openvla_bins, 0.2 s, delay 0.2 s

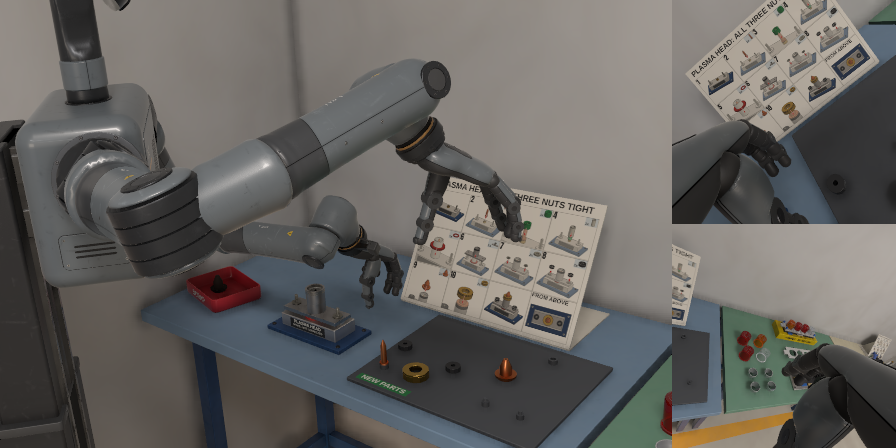R 172 8 1114, 6 93 36, 98 -12 13, 96, tips 17 -13 122, 29 106 123, 6 107 125, -18 107 121. L 90 141 1665, 7 93 35, -65 31 -69, 54, tips 17 -12 124, 27 -82 125, 6 -82 124, -13 -40 66. Camera 853, -7 -93 -35

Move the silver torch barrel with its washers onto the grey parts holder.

128 128 128 128 128 128 255 128 128 128 128 128 128 128 128 128 128 128 128 99 120 149 128 128 128 143 128 128 128 128 128 128 128 128 128 128 128 128
